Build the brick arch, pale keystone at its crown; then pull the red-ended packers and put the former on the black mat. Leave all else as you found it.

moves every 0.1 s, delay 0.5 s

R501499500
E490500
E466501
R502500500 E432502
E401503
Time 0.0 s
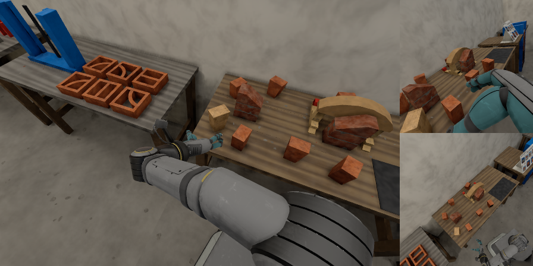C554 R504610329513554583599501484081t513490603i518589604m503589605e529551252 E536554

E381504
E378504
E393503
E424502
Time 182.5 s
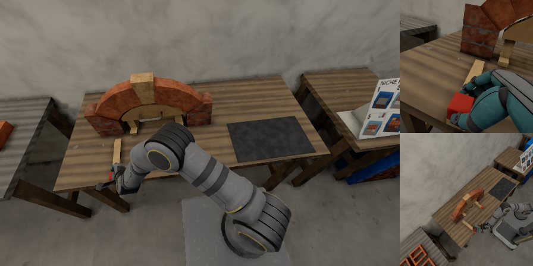C555 R406682321443582491485500599026t512520604i521558605m505559605e485582298 E492555

R501501500t503518495i501488497m500494498
Rt499500500i501500500m500499500
Rt500499500i500501500m500501500
Rt500499500i499502500m500502500
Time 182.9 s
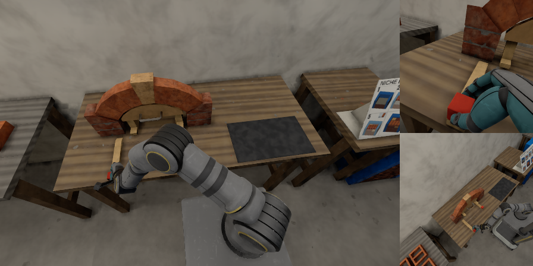C555 R406682321443582491485500599026t512520604i516558605m504559605e485582298 E492555

R500499500t500499500i499502500m500502500
R501496501t500498500i499502500m500503500
R506485503501499499500t500491500i500508500m500508500
R513475507501496498500t501488500i501512500m500512500
R523473516502488494500t501490500i502510500m500509500
R533477526503480489500t501495500
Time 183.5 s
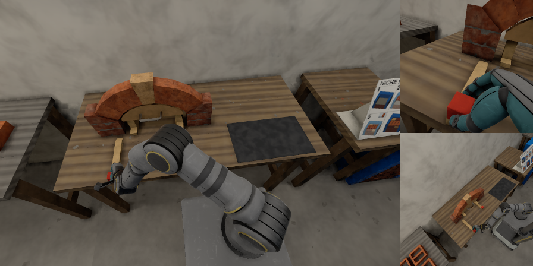C555 R406683321443582491485500599031t512517605i516561605m504561605e485582298 E492555

R539485533504474485500
R541491536505471482500
R542494538505470482500
R542496538506469482500
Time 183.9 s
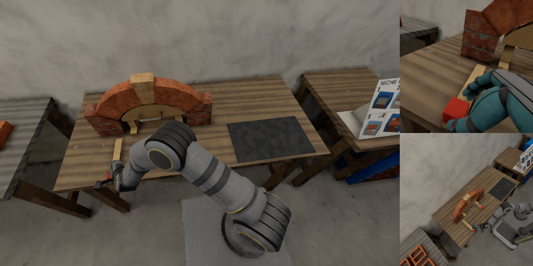C555 R409677323445583490480499598051t512507605i517571606m504571606e489576298 E492555

R544496538507469483500
R544496539509469484500
R545496539510469485500
R546496539512469487500
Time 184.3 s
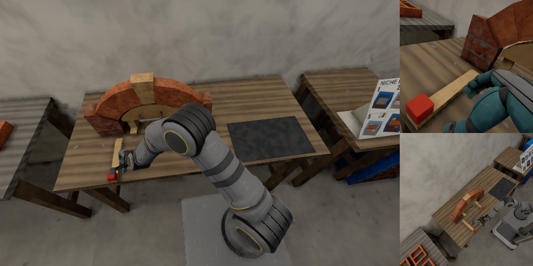C555 R422673333466592481451500587054t513506605i518573606m504572606e498570303 E492555

R547496539514469490500
R547496538516468492500
R547496538517469495500
R547497537518469497500
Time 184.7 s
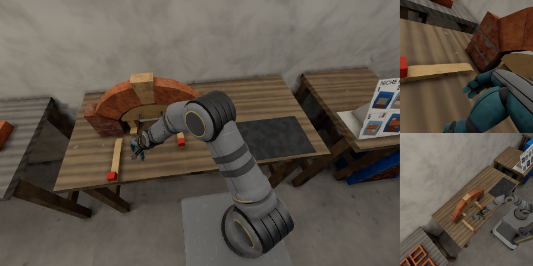C555 R436672345490598482425504566054t513506605i518573606m504572606e509569311 E492555

R548497537519470500500
R548497537519470501500
R547498536519470502500
R544500535519472502500
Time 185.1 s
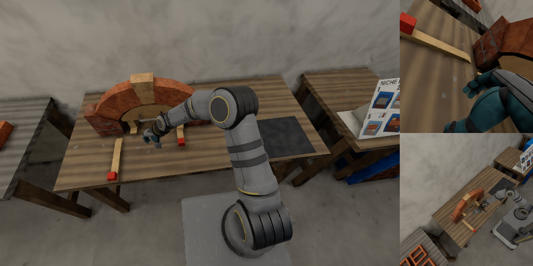C555 R450671357504600496408505540054t513506605i518573606m504572606e520570317 E492555

R535508527515479501500
R523515518510486501500
R512515509
hold
